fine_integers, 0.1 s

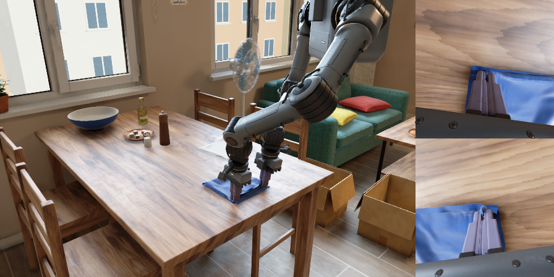R 285 120 21, 12 -9 -99, -62 77 -14, 2. L 404 218 20, 6 -13 -99, 62 -77 14, 3. Base. Camera 489 1288 658, 1 -93 -36, -100 0 -2
28531,12026,2067,-10178,28820,-1862,238,40439,21777,2023,28271,10001,154,251,0,0,0

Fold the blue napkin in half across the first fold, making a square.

28518,12035,2068,-10179,28817,-1869,1838,40448,21780,2026,28263,10007,153,1751,16,-19,-3
